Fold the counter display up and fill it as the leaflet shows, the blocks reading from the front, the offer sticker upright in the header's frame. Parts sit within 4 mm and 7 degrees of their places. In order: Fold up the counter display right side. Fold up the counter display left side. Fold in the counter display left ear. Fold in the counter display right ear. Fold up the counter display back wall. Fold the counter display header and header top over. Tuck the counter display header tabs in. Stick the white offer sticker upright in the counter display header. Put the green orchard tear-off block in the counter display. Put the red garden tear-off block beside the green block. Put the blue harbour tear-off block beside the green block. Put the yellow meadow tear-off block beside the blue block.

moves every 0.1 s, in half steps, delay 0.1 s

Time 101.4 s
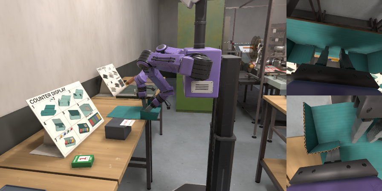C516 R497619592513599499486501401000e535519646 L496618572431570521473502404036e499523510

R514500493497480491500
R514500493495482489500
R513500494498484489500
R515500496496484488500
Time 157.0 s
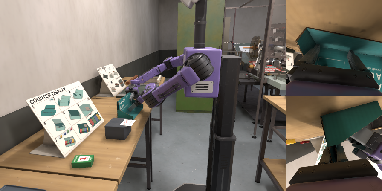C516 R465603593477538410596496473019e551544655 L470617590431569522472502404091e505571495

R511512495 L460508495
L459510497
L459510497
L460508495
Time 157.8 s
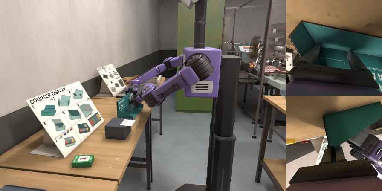C516 R464604593476538411596497473014e551544655 L467617591432570522472502404091e505571496

hold
hold
hold
hold
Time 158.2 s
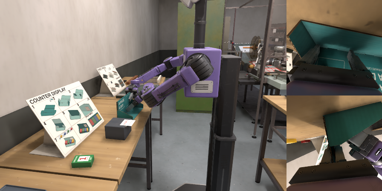C516 R464604593475538411596498472014e551544655 L467617591432570522471502404090e505571496

L476506493
L480506491e507506504
L485508490
R518510495498494492507 L489508488
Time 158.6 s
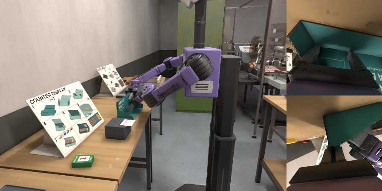C516 R463604593475538411596498472014e551544655 L467617591432570522472502404090e505571496

L491508489
R515508496499496494514
R512508496501498496504
hold
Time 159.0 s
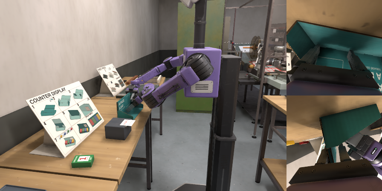C516 R465605592478538410597495474030e551544655 L467618590431569521473502404090e505571495

hold
hold
hold
R502502501499500497505 L494506494
R495502504 L499506494
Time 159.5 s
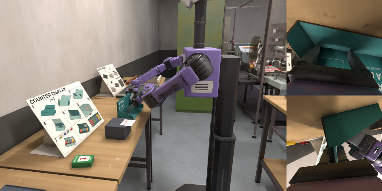C516 R465605592478538410596495474021e551544655 L467618590431569521473502404090e505571495

R494500513 L502506494
R496494524
R502488537
R508482549
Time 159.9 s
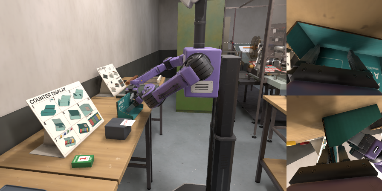C516 R464605594478538410596494474026e550544654 L467618589430569520474502403090e505571495

R515474563
R519468573
R518468570
R516474559
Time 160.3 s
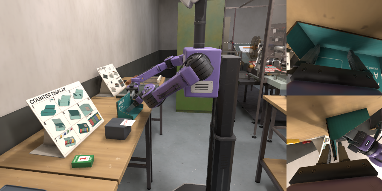C516 R466601603478538410596494474026e554542656 L467618589430569520474502403090e505571495

R509484537 L498506499
hold
R501498506
hold
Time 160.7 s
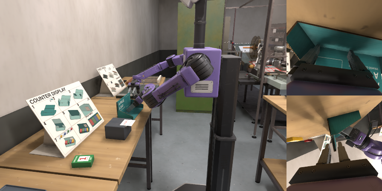C516 R469597611478538410596494474026e557540658 L467618589430569520475502403090e505571495

hold
R506502509500498500493
R510504517503500499486
R515514517512500501500
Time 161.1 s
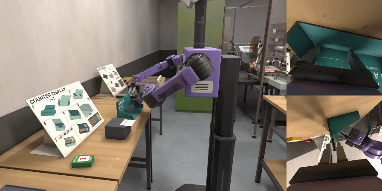C516 R469597611478538410596494474019e557540658 L467618589430569520474502403090e505571495

R518528509522500500495
R515550503528500497500e516500506
R511566498531502497495
R505570496527502499500
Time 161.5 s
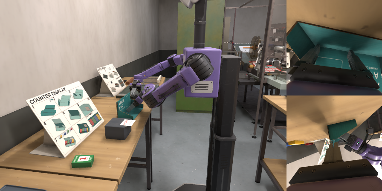C516 R472602613479548415596497474000e560539659 L467618589430569520474502403090e505571495

R501560496522502500500
R499542494
R497522493
R496510488503500499500
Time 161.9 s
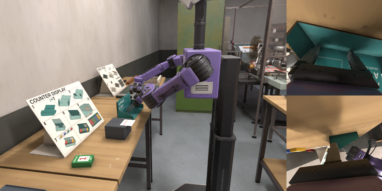C516 R472611612478557421596499473000e559540659 L467618589430569520474502403090e505572495

R495504482
R495504479
R495502479
R494502484
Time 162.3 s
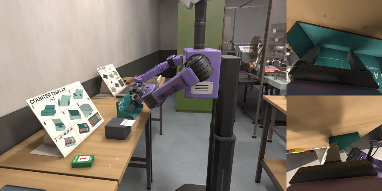C516 R472612610478558421596499473000e558540658 L467618589430569520474502403090e505572495

R496502485
hold
R497502493
hold
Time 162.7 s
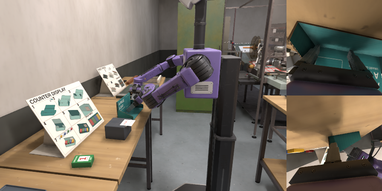C516 R471612608478558421596499472000e558541658 L467618589430569520474502403090e505572495

hold
R500498507 L498504499
R503496517 L499498497498500499497
R504490522 L508482496
R505486525500500500514 L519460493500500500494
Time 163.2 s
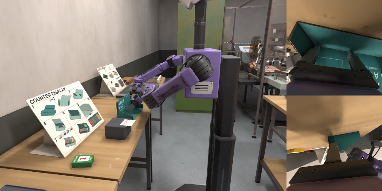C516 R471612608478558421596499473000e558540658 L467618589430569520475502403087e505572495

R505476525500500500507 L537434491
R507470526500500500495 L549418487503498499495e474468492
R508464527 L554422481512496501500
R508462527500500500503 L552434472521490502496
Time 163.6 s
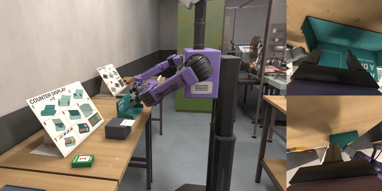C516 R472609612478558421596499473007e560539659 L471610588430569520475502403076e501568494

R508460524 L547450459531486504500
R507458519 L542458444538484504496e486512435
R506458509498498499500 L537464426543484505500
R505456503497498501505 L534466410544484506495
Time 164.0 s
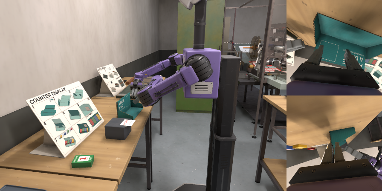C516 R473603617478558422596499473010e563537660 L479600582428565525480515403068e498567488

R507456497496498499500 L530470397544484506500e495518393
R505456496494498501503 L528474391544482506496
R506458494494496501500 L524480386544482506500e512518378
R505456496494496501500 L520480384543482507496
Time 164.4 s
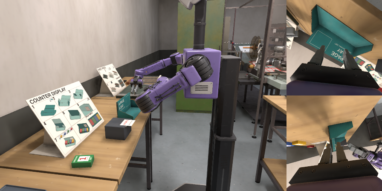C516 R474596617479556420596499473018e565535661 L484595567424555534487538408059e497570471

R506454494494496501500 L516484386543482507500e531510371
R508454491494496501505 L513486388544482506496
R509454489494498501500 L510492396544482506500
R511456488494498501503 L509496400544484506497e549498384
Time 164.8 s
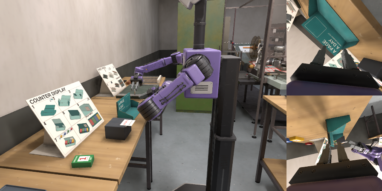C516 R475590616480554418597499475023e567534661 L487592551420546538493556418051e500572451

R512456486494498501500 L507502406544484506500
R511456483494496501500 L506506408544484506496
R511454481494496501500 L505510410543482507500
R512456479493496500505 L506514408543482507497
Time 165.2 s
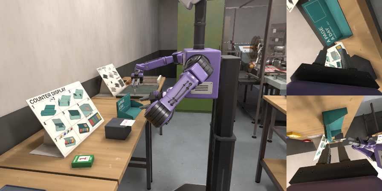C516 R477583614480552417597499476026e570533661 L488591535415534540498575433044e508571433

R511454476 L506516408543484507500
R512454475494498501503 L502518407544484506497
R511454469493498503500 L500518406544484506500e560462429
R511454466493498503500 L497520404544484506496
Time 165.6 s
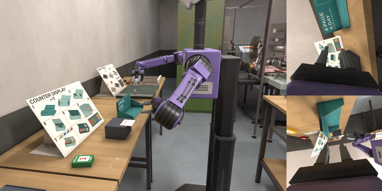C516 R478575611482549415598498478034e572532662 L489594520410521539500588453038e517566419

R511454462494496501500 L495522400544484506500
R512454460494496501505 L490524397542484506500
R512456457494496501500 L481526396540484505500
R509458458494498501500 L470526401537486506500
